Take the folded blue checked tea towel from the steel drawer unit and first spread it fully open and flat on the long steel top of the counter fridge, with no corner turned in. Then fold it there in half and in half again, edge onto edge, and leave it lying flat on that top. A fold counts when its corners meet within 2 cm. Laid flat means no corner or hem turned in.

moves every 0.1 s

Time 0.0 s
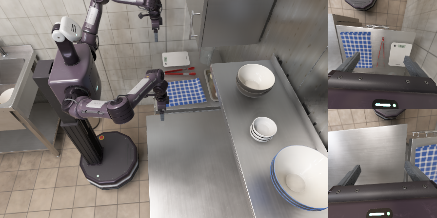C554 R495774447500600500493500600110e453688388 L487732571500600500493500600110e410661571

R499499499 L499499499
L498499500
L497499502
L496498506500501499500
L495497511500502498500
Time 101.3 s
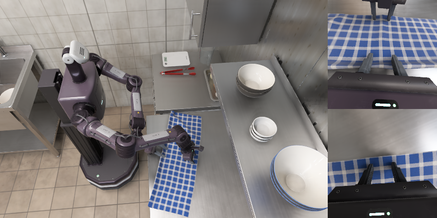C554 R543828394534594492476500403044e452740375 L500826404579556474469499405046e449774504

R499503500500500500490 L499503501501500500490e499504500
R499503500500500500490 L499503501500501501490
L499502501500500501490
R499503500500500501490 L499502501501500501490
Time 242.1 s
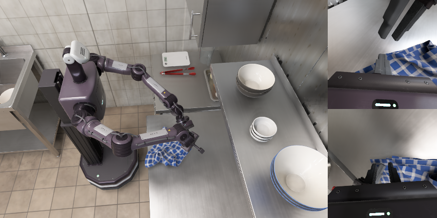C554 R541810412524590536444543430028e449732373 L540821419538553425411500455000e456763520

hold
hold
R498499500
hold
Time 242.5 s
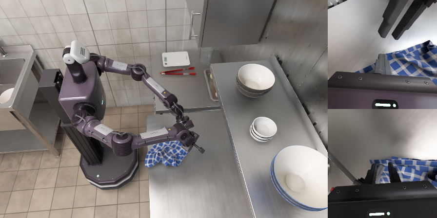C554 R541810412524591535444542429028e449732373 L540821419538553425411500455000e456763520

hold
R501511498500500500479 L496501502
R502524496500500500472 L494504502
R500526498 L495508502
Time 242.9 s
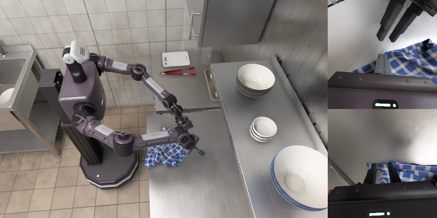C554 R542817411524591535443542429028e451735374 L539822419538553424411500455000e456764521

R498522501 L497509502
R495519502 L497509502
R494516503 L497508501
R496513503 L498504501
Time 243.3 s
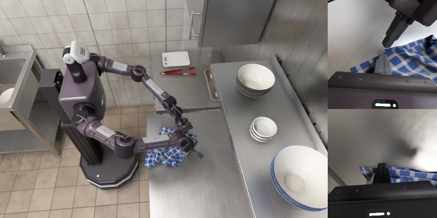C554 R541825411524591535444542429000e451739373 L539826419539553424411500455000e456766520

R498510502 L498503502
R499505501
hold
hold
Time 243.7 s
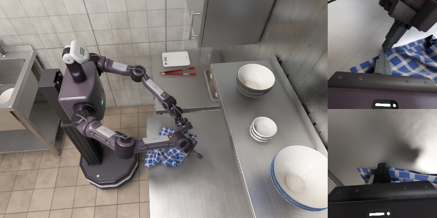C554 R541828411524590535444542429000e451740373 L539826419539552424411500455000e456767520

R503501495
R507501490
R509501488
R510500487
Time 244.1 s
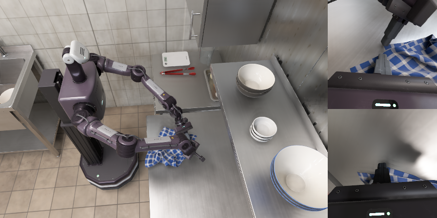C554 R544828407524590535444543429000e453741375 L539826419539552424411500455000e456767520

R510500486
R510499487
R505491492499500500500
R500483497497500500510
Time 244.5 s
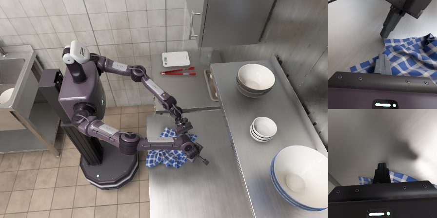C554 R548826402524591534443542429000e455742379 L539826419539552424411500455000e456767520

R496483498493502502509
R493490497489503504517
R491495497486504504500e507494515
R490496496484504503525e506497513
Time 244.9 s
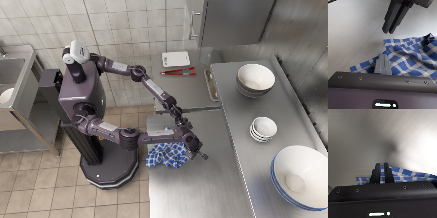C554 R545822400521596516438526426016e456737382 L539826419539552424411500455000e456767520

R490496496483503503500
R490496496483503502511
R490496495483504501500
R491496495484504501500
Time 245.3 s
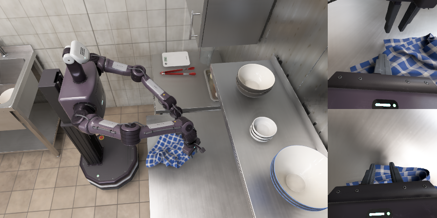C554 R541820398518598490434505425034e458733387 L539826419539552424411500455000e456767520

R494498498490502501500
R498499500496500500500
R499499500
hold
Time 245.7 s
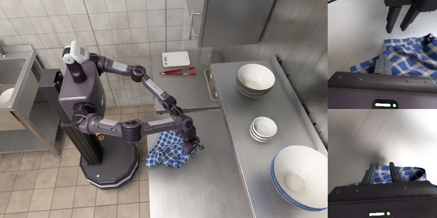C554 R541820397518597484433500426034e459732390 L539826419539552424411500455000e456767520

R498500501501501500500 L498501502
R495504504503506503500 L498492502
R491508507505510505500 L498483502501499501510
R492508508505509504500 L499480502501495501508
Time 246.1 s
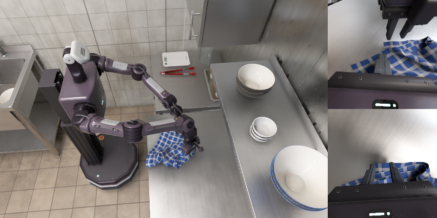C554 R539823399512599487426500433034e460734391 L539822420540554425412500453000e456765522

R493506505503507503500 L500485504502491502515
R495504503502504502500 L500491505502488502500
R497503501 L501495507502485502525
R498503500 L502496507502483501500
